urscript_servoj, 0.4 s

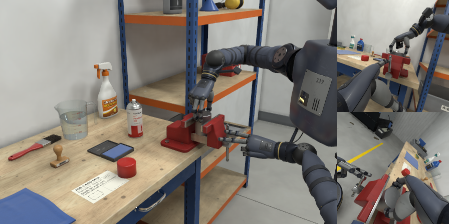R joints 30 84 -28 137 84 -59 6, 386 -245 1033, 0 0 -100, 71 70 0, 53, tips 15 13 124, 24 81 126, 7 81 125, -10 43 56, -22 42 51. L joints 19 21 -95 127 -52 -56 118, 251 -158 945, 16 -86 -49, -91 7 -41, 96, tips 15 12 123, 29 -137 104, -6 -154 101, -9 -33 67, -20 -34 63. Torso joints 730. Camera 692 804 1458, -15 -92 -35, -99 17 -1
servoj([0.5219, 1.4611, -0.4867, 2.3917, 1.4658, -1.0233, 0.1120]) # right
rq_move(113) # right
set_thumb([0.015, 0.013, 0.124]) # right
set_index([0.024, 0.081, 0.126]) # right
set_middle([0.007, 0.081, 0.125]) # right
set_ring([-0.010, 0.043, 0.056]) # right
set_little([-0.022, 0.042, 0.051]) # right
servoj([0.3394, 0.3724, -1.6546, 2.2162, -0.9062, -0.9760, 2.0667]) # left
rq_move(0) # left
set_thumb([0.015, 0.012, 0.123]) # left
set_index([0.029, -0.137, 0.104]) # left
set_middle([-0.006, -0.154, 0.101]) # left
set_ring([-0.009, -0.033, 0.067]) # left
set_little([-0.020, -0.034, 0.063]) # left
set_torso([0.730])

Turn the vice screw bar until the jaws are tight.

servoj([0.5214, 1.4614, -0.4871, 2.3923, 1.4663, -1.0225, 0.1107]) # right
rq_move(153) # right
set_thumb([0.016, 0.037, 0.120]) # right
set_index([0.023, 0.070, 0.124]) # right
set_middle([0.006, 0.068, 0.122]) # right
set_ring([-0.011, 0.043, 0.055]) # right
set_little([-0.021, 0.042, 0.051]) # right
servoj([0.3291, 0.3447, -1.6620, 2.2159, -0.9068, -0.9934, 2.0378]) # left
set_index([0.032, -0.136, 0.105]) # left
set_ring([-0.010, -0.033, 0.068]) # left
set_little([-0.018, -0.034, 0.063]) # left
